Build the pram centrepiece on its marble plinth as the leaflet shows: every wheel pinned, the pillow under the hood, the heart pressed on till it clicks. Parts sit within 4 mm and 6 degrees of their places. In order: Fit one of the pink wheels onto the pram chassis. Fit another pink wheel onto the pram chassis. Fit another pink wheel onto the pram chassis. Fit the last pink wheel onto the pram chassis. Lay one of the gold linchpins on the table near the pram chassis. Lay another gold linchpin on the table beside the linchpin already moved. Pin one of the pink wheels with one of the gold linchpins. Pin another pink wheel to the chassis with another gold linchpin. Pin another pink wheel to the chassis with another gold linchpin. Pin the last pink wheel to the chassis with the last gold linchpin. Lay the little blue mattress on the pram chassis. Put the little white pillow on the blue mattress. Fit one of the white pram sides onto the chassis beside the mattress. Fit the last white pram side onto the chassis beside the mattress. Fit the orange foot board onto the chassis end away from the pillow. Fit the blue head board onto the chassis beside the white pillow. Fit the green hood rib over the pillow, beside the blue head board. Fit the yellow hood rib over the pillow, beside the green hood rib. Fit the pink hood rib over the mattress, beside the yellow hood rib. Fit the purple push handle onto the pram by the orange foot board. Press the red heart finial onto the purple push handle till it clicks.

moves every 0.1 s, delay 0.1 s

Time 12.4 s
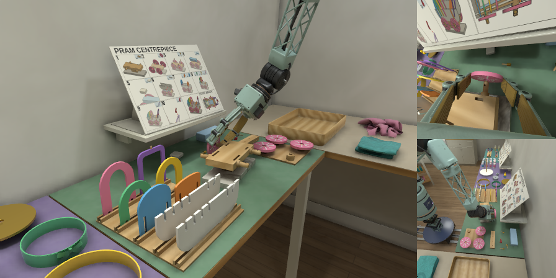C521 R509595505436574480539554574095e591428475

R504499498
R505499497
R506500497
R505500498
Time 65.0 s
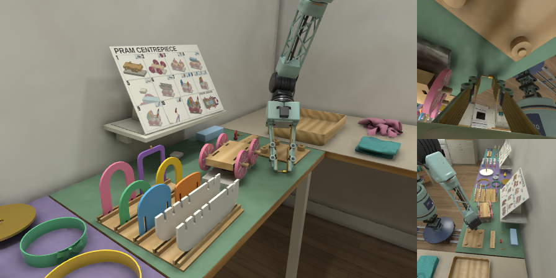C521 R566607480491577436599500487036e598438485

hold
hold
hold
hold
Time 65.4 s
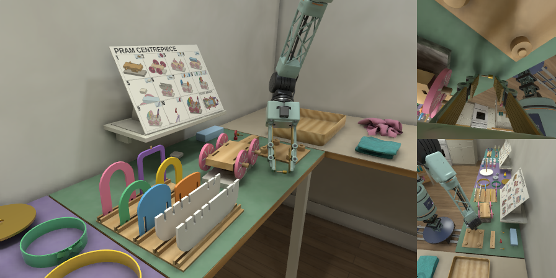C521 R566607480491577436599500487048e598438485

R501495504
R502489509500500500482
R504483514
R507481517
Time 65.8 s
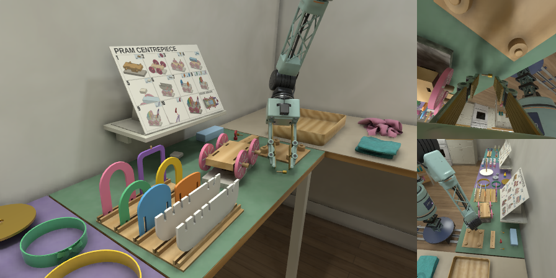C521 R567604482491577436599500487048e599437485

R513480518500499500500
R518481517501498501500
R517485512502496504500
R513489507504494507500
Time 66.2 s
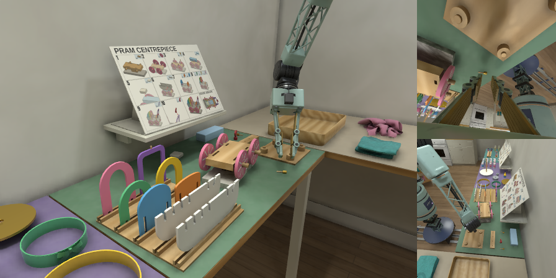C521 R573596490491577437599502489030e605432484

R507493505506491509500
R501493506507489511500
R491495512508488513500
R481498518509487514500
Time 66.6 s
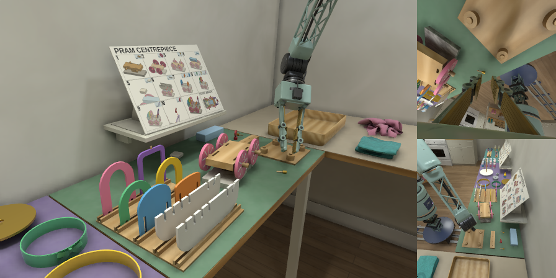C521 R575593492487581443598518503030e610425482

R471498523510486515500
R465498527511485517500
R462499528511484518500
R463500529512484519500
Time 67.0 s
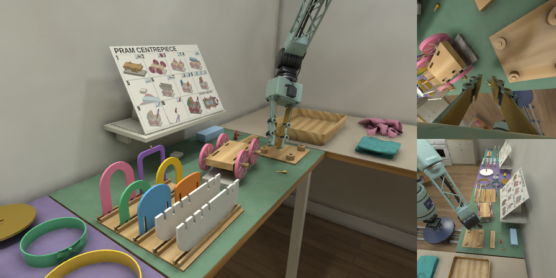C521 R562592503480585451589537528030e608424481

R465500527512485520500
R469500525512485520500
R471502523512485521500
R473503520512485521500
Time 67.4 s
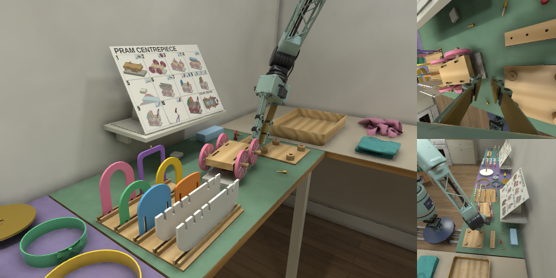C521 R548592514469585459566551555030e605427482

R476503519512486521500
R478503517512486521500
R481504516512485520500
R482505514512485520500
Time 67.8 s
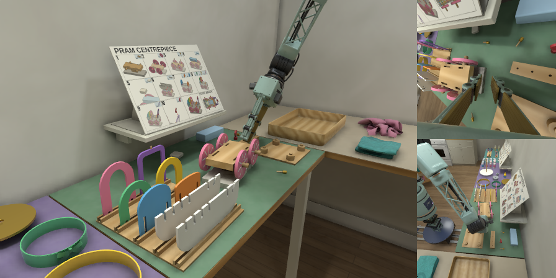C521 R539593521454581463536554576030e606432485

R483505513512485521500
R484506512511485521500
R485506512511485520500
R485506512511485520500
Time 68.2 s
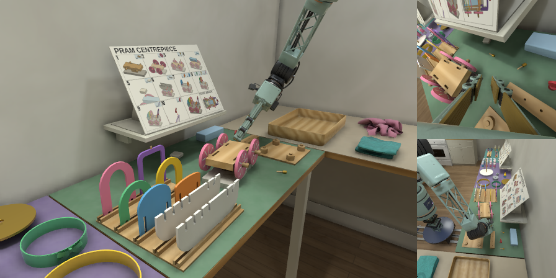C521 R531595527442573464501545589030e608439490

R485506511511485521500
R484506511511485521500
R482506511511485520500
R480506510510485519500
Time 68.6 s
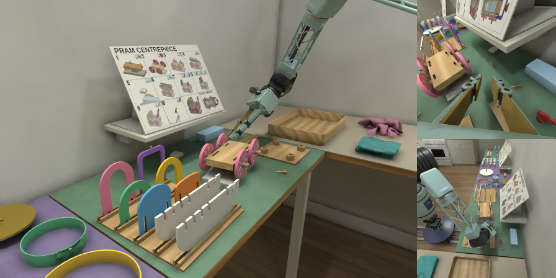C521 R525598532433562460469526592030e608452496

R474507505509487518500
R468508501508490515500
R467509496506493512500
R471509494503496508500
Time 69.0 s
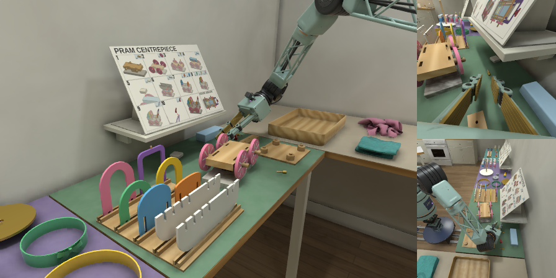C521 R513600534429553454448505585030e605467500

R480509493501499505500
R487506494
R494504496
hold
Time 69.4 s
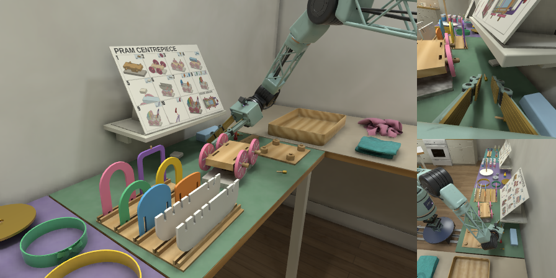C521 R506604532428550452445501584030e599474499

hold
hold
hold
R498501498501501500500
R495503496501502500500
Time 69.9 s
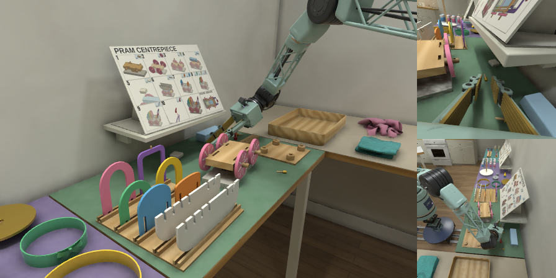C521 R506604531427550453446500584030e599474499

R492505493500502500500
R490508492500502500500
R489509491500502500500
R488508492
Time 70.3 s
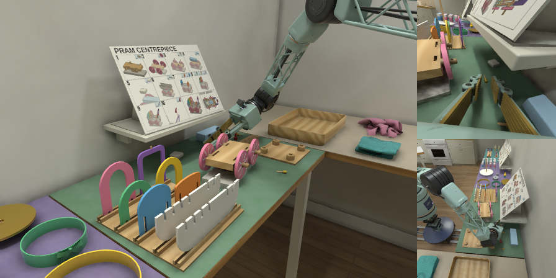C521 R502606529426550455448500585030e597473498

R490506494
R493504496
R497502498
R499501500
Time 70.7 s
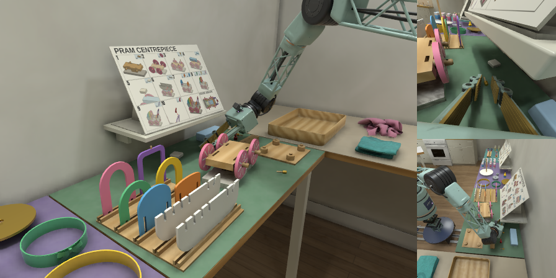C521 R499609526426550456449500586030e594475497

R500501500500500500490
R500501500500500500490
R500501500500500500490
R500501500500500500490
R500501500500500500490
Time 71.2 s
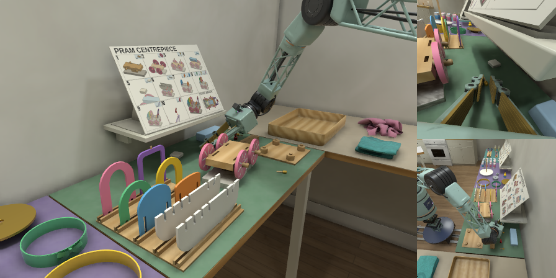C521 R498609526425550456449500586020e594475497

R500501500500500500490
R500500500500500500494
R500500500500500500494
R500500500500500500494
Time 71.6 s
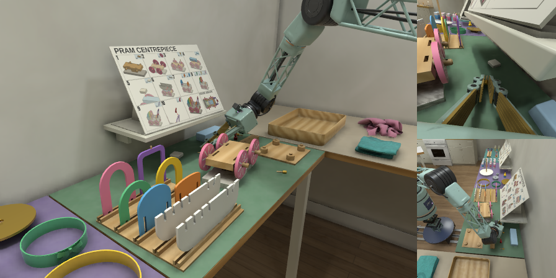C521 R498609526426550456449500586011e594475497

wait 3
R500494501
R502486502
R509479505500501500500
R516476509500502499500
